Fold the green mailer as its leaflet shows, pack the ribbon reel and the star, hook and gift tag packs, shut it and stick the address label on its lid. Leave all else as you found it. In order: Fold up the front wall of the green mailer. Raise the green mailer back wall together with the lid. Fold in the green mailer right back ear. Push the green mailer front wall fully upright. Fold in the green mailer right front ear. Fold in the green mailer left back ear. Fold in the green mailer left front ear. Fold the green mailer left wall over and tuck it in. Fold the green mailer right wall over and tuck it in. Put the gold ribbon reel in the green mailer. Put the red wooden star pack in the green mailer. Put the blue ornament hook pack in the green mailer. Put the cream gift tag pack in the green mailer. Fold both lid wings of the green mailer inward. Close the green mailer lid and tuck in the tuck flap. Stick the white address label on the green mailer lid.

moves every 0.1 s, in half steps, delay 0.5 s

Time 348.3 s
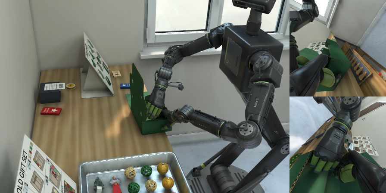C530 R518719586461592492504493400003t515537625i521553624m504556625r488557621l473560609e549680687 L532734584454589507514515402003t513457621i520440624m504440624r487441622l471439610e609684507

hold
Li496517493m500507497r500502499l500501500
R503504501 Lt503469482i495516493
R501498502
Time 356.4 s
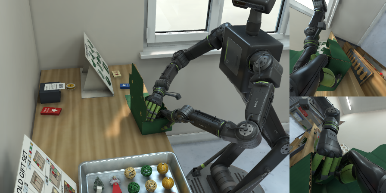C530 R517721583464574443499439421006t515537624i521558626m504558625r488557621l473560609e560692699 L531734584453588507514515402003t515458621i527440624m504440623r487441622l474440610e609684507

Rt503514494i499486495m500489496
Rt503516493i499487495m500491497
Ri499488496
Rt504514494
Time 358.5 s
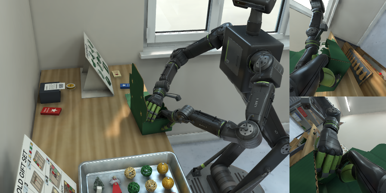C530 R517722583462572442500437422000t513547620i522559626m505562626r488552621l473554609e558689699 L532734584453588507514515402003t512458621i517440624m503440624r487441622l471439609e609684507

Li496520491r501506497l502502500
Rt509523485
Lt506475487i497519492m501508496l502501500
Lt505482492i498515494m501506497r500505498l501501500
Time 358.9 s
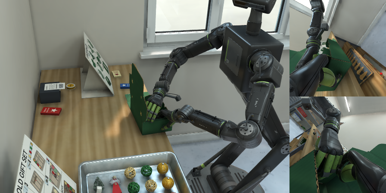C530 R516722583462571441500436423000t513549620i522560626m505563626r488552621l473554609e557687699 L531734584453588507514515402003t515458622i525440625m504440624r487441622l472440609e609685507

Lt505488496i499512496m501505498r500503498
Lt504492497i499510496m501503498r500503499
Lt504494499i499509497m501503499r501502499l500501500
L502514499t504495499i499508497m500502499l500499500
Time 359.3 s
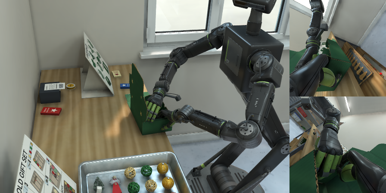C530 R516722583462572441500437423000t511552618i522560626m505563626r488552621l473554609e557687700 L531734584453588507514515402003t514458621i522439625m504440624r487441621l473440609e609684507

Lt504496499i499507498r500501499
Lt503496499i500505498m500501500l501500500
Lr500499500l500501500
Lt502496499
Lt502495499
Lt501496499i500505499l499501500
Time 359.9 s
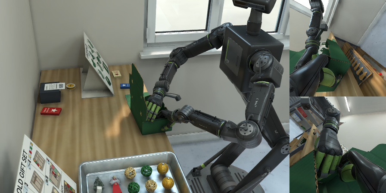C530 R516722583462572441500436423000t511552618i522560626m505563626r488552621l473554609e557687700 L532735585454588507514515402005t514460623i521440624m504440623r487441621l472439609e609685507

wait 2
L499506498t500498499i500503499
L499502498t501500500i500500499m500501500l501500500
L499500498t500502500i500498500m500498500r500498500l500498500
L500500500t500504500i500496500m500495500r500495500l500497500
L498498501t500504500i500496500l500495500
hold
Lt500505500i500499500m500501500l500495500
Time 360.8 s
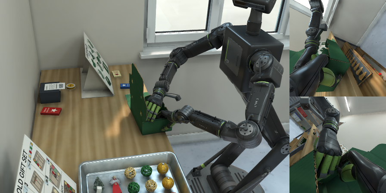C530 R516722583462572441500436423000t511552618i522560626m505563626r488552621l473554609e557687700 L532735584454589507514515402006t514460623i521439624m505439624r487440621l471440610e609685507

Lt501506501i500501501m500500501r500499500l500495500
Lt501506501i500500501r500498500l501497500
Lt501505501m500498501
Lr500499501
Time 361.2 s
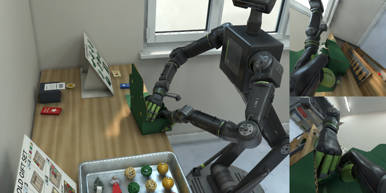C530 R516722583462572441500437423000t511552618i522560626m505563626r488552621l473554609e557687700 L532735585454589506514514402013t514464623i522435624m504435624r487436621l472437610e609685507

hold
hold
hold
hold
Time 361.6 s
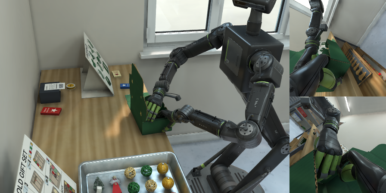C530 R516722583462572441500437423000t511552618i522560626m505563626r488552621l473554609e557687700 L532735585454589507514514402019t515469623i522434625m504435625r487434621l472431610e609685507

L496500500
hold
L496502500
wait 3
L500492500
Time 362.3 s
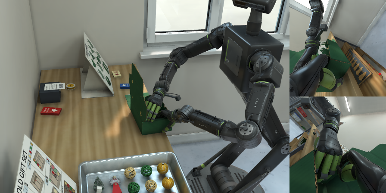C530 R516722583462572441500437423000t511552618i522560626m505563626r488552621l473554609e557687700 L532735585454589507514515402024t515472624i522434625m504434625r487433622l473431610e609685507

L502482504
L507472505
L513466504
L516462505
L516460505502500499500
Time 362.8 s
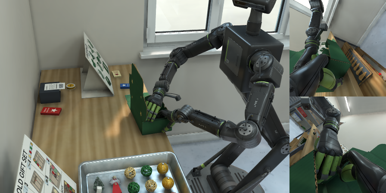C530 R516722583462572441500437423000t511552618i522560626m505563626r488552621l473554609e557687700 L531735585454589507514514402024t515472624i522434625m504434625r487433622l473431610e609685507

L513460504506500499500
L512462501511498499500
L509468500511498499500
L504476500508500498500
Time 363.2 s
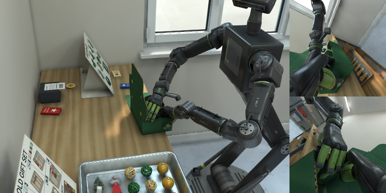C530 R516722583462572441500437423000t511552618i522560626m505563626r488552621l473554609e557687700 L534729586454589507514515402024t515472624i522434625m504434625r487433622l473431610e609683506

L500488500l499500499
L498496501
hold
hold
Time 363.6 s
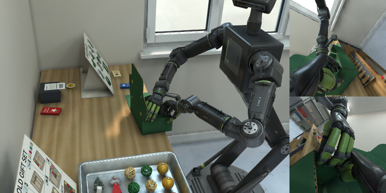C530 R516722583462572441500437423000t511552618i522560626m505563626r488552621l473554609e557687700 L537721587454588510515519403024t515472624i522434625m504434625r487433622l473431610e611681504

L497502499505500502500t500496500i499504500m500505500r500506500l499504501
L498502496513500503500
L499502494518500504500i500505500m500505500r500506500l500504500
L499504494523500506500t500497500i500505500m500505500r500506500l500506500
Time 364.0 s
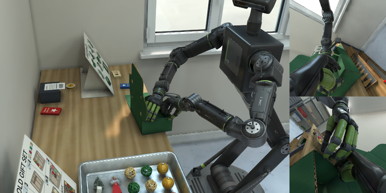C530 R516722583463572441500437423000t511552618i522560626m505563626r488552621l473554609e557687700 L538717587455588513515522404024t515472624i522434625m504434625r487433622l473432609e612680503

L499504494525500505500t500497500i500505500m500505500r500506500l500506500
L497504495525500505500t500497500i500505500m500505500r500506500
L497504495525498505500t500496500i500505500m500505500r500506499l500505500
L497504495525498505500i500505500m499505500r500505499l500506500
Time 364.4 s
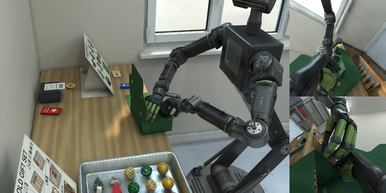C530 R516722583463572441500437423000t511552618i522560626m505563626r488552621l473554609e557687700 L538717587453587518514528405017t515469624i521438625m504438625r487438622l472435609e614680502

L498502496521500505500t499496500i500505500m499505500
L498502496515500504500t499496500i500504500m500504500
L497502499508500503500t500496500
Lt500496501
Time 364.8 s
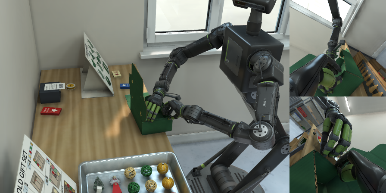C530 R516722583462572441500437423000t511552618i522560626m505563626r488552621l473554609e557687700 L539718587450580534513545412008t516466624i521443625m505444625r487445622l473441609e620681501

Lt500496500
Lt501490496i499507497m500503498
L497500499t503477489i499514494m500508496r500502501l500501500
Lt502483493i499512496m500506498r500504500l500504500
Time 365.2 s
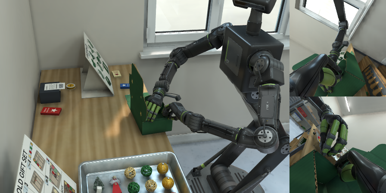C530 R516722583462572441500437423000t511552618i522560626m505563626r488552621l473554609e557687700 L539718586447573543512557419000t515462624i521448626m504449626r487449621l473447609e626688504

Lt502486495i499508497m500502499r501500500l500501500
Lt502492497i498505498m501499500r501497500l500498500
L496502497t501500499i499497500m500494500r500493500l499495500
Lt501506501i500494500m500492501r500493500l500494500
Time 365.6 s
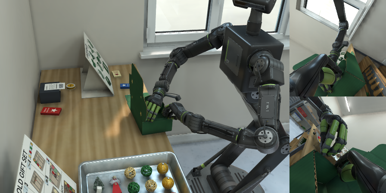C530 R516722583462572441500437423000t511552618i522560626m505563626r488552621l473554609e557687700 L539718586447572544511558419000t515459624i521450625m504451625r487449621l473447609e627689505

L497500499t500506501i500494500r500494500l500494500
Li500496500
hold
hold
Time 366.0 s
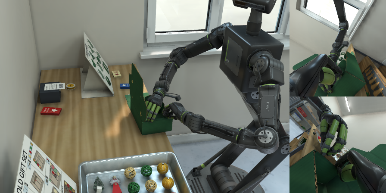C530 R516722583462572441500437423000t511552618i522560626m505563626r488552621l473554609e557687700 L539718586447572544511558419000t515457624i522449626m504451625r488449622l473447609e627689505

hold
L497502499
L499504498
L499504498
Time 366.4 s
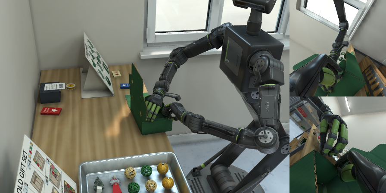C530 R516722583462572441500437423000t511552618i522560626m505563626r488552621l473554609e557687700 L539718586447572544511558419005t515463624i521443626m504443626r488442622l473441609e627689504

L496504497
L496506497
L497508499
L497508499
L497506499
L497506499
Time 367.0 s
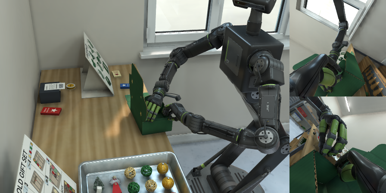C530 R516722583462572441500437423000t511552618i522560626m505563626r488552621l473554609e557687700 L539718586447572544511558419005t515463624i521443626m504443626r488442622l473441609e627689505

L498506496
L498508496i500502499
hold
L497506499
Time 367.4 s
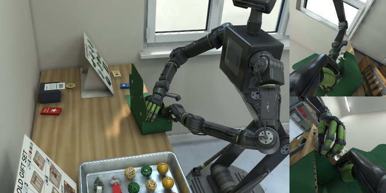C530 R516722583462572441500437423000t511552618i522560626m505563626r488552621l473554609e557687700 L539720586446572544511558419005t515463624i521442626m504443626r488442622l473441609e628690505

Li499505499
hold
Li499506498m500500499
Li500506498
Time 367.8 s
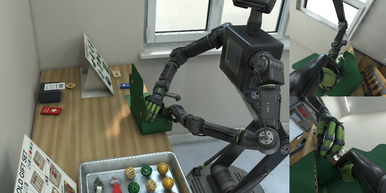C530 R516722583462572441500437423000t511552618i522560626m505563626r488552621l473554609e557687700 L539720585446572544511558419007t515463624i521440626m504443626r488442622l473441609e628691505

Li500507498
Li500507498
hold
Li500508497
L498506496
L498508496
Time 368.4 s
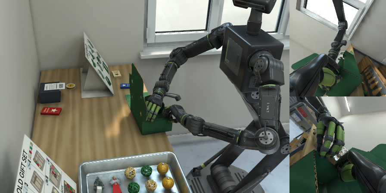C530 R516722583462572441500437423000t511552618i522560626m505563626r488552621l473554609e557687700 L539721585446572544511558419006t515463624i521441626m504443625r488442622l473441609e628691506

L499510494
L499510494i500509497
L500512496
L498514496i499510497
L497516495i499511497m500500501e499498498
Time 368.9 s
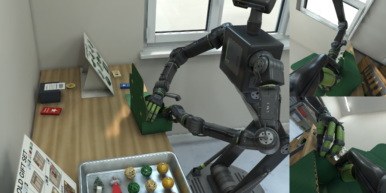C530 R516722583462572441500437423000t511552618i522560626m505563626r488552621l473554609e557687699 L539721585446572544511558419006t515463624i521441626m504443625r488442622l473441609e628691506

L499516494
Li499512496m501501500
Rt508519489i497476490m500483494 Li499512496m501503499
Rt508514492i498479491m500484494 Li499513496
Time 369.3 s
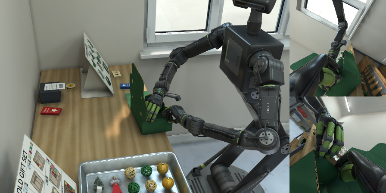C530 R516722583462572441500436423000t511552618i522560626m505563626r488552621l473554609e557687699 L539721585446571545511559420007t515463624i522440626m504443625r488442622l473441609e629691506

Rt507511495i496481493m499486495 Lt501500500i499513496m500504499
hold
Rt507512494i495480492 Li499513495m500505498
hold
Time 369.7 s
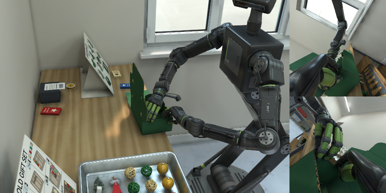C530 R517722583463572441500436423000t511553617i522560626m505563626r488552621l473554609e557687699 L539722585446572545511558420008t515463624i521441626m504440626r488442622l473441609e628691506

R496536506t508508496i499481493m501486495
Rt507503499i499484495m501488496 Lt502504499i499506495m500499498r500495500l500494500
Rt506498501i499487495m501489496 L496506497t502511499i499498496m501492498r500490500l499489500
Rt506495503i499488497m501490497 Lt502513499i500496496m501490498r500490500l500490500
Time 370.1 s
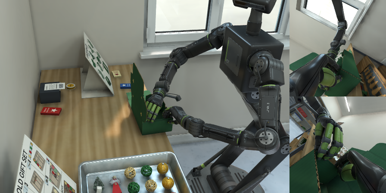C530 R517722583463572441500437423000t510553618i521562626m503564627r488552621l473554609e557688699 L539722585446572545511558420008t514464625i521442626m504441626r488442622l473441609e628691506

Rt506492504i499490497m501491498 L496502502i500494499m500491500
Rt505492503i499491497m501492498 L497500504t499502500i500495500m499496501
Rt505495503i499490497 L497502504t499498501i500495502
Rt504499501i499489497 L496508502i501495503
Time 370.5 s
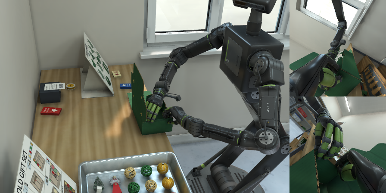C530 R517722583463572441500437423000t510553618i522562627m503564627r488552621l473554609e557687699 L539722585446572544511558419008t514465624i521443625m504442626r488441622l473440609e628691506

Rt504502500 L498514501
Rt504503499i499488496m500490497 L498516501
L497516499
Rt504505498i499487496 L496514500
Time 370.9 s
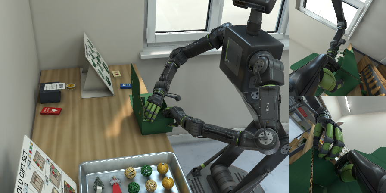C530 R517722583462572441500437423002t512546621i521562626m504563627r488552621l473554609e557687699 L539723585447572544511558419028t516477624i520436622m504431624r488431622l473430609e628691506

L496510500
Rt505507497i499486496m501489497 L498508501
Rt505508497i499485495
Rt505509497
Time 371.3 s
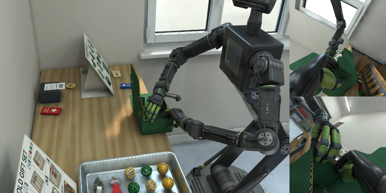C530 R517722583462572441500437423003t512546621i521562627m504564626r488552621l473554609e557688699 L539726585447572544511558419028t515475625i521432625m504432625r488431622l473430609e629693507

Rt505510496i499484494m501488496
hold
Rt505512495i499483494
hold
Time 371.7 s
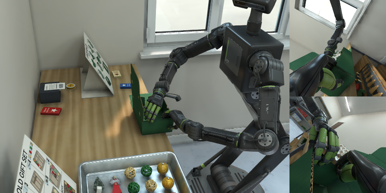C530 R517722583462572441500437422002t512546621i521562627m503564626r488552621l473554609e557687699 L539728585447572544511558419028t515475625i521432625m504432625r488431622l473430609e629694508

Rt506513494i498482494m501487496
Rt506514493i498482493
hold
Rt506516492i499480492m501486495 L495502498
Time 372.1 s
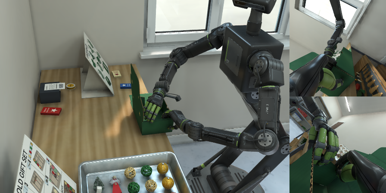C530 R517722583462572441500437423001t512547621i522562626m503564626r488552621l473554609e557687699 L539728585447572544511558419028t515475625i521432625m504432625r488431622l473430609e629694508

L489502496
Rt506517491i498479492m501485495 L487502497
Rt506518490 L487504497
L489506496
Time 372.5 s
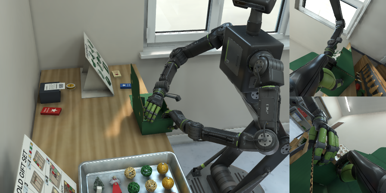C530 R517722583462572441500437423000t512547620i521562626m504564626r488552621l473554609e557688699 L539728585447572544511558419028t515475625i521432625m504432625r488431622l473430609e629694508

Rt507519489i499477491m501484494 L491508496
L495510498
Rt507521488i500476490m501483494 L496510500
L497510499r500501500
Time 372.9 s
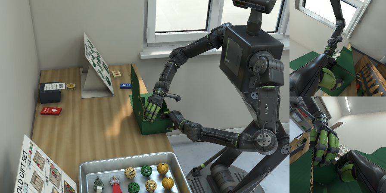C530 R516722583462572441500437423000t512548620i522562626m504564626r488552621l473554609e557688699 L538728585447572544511558419028t515475625i521432625m504432625r488431622l473430609e628695509

Rt508522487i500475490 L496512497l500503499
Ll500504499
Rt508524486i498474489m500482493 L499508498l500505499
Lr500501500l500506500
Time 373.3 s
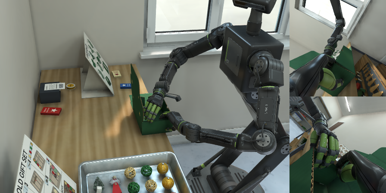C530 R517722583463572441500437422000t511549620i519562626m504564626r488552621l473554609e557687699 L536730584446572544511558419028t515475625i521432625m504432625r488431622l473427609e628696510

Rt509525484i499473488m501481493 Ll501507500
Lr500502500
Rt509526483 Li499500501l502508500
Ll502508500
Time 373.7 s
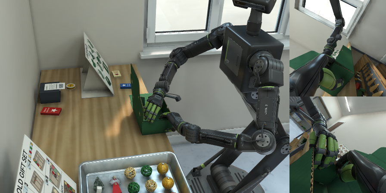C530 R517722583462572441500437423000t512549619i521562626m504564626r488552621l473554609e557687699 L536730584446572544511558419028t515475625i521432625m504432625r488431622l472426609e628696511

Lr500500499l502508500
Lt500498500m500501501l502509500
Lt501489500m500509501
Li500501499l502508499
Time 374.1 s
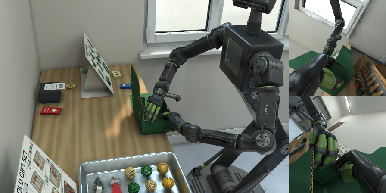C530 R516723583462572441500437422000t512550619i525561626m505565627r488552621l473554609e557687699 L536730584446572544510558419028t515475625i521432625m504432625r488432622l471427609e628696511

hold
Lt500491499
Lt500488497m501505498
Lt501484496m501506497
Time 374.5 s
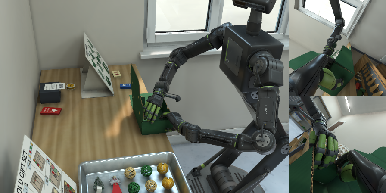C530 R516723583462572442500437422000t512550619i525561626m505565627r488552621l473554609e557688699 L536730584446572544510558419027t515474625i520431626m504432625r488432621l472428610e628696511

Lt501482494m501508495
Lt501480493m500510494
Lt500481493m500511494
hold
